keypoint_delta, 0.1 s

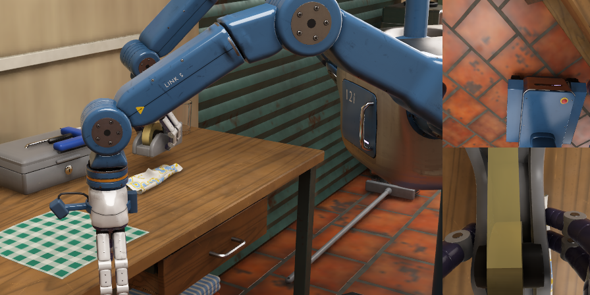R -146 480 1639, 13 90 41, 91 6 -41, 52, tips 0 -38 145, 12 30 147, -12 31 146. L -161 497 964, 0 100 0, -22 0 98, 126, tips 0 75 145, 12 -74 147, -12 -74 147. Camera 567, 0 29 96, 100 -1 0

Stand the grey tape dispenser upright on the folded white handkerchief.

R493504466515502494487500504t500527493i500477493m500476493 L501499500499501500499501500
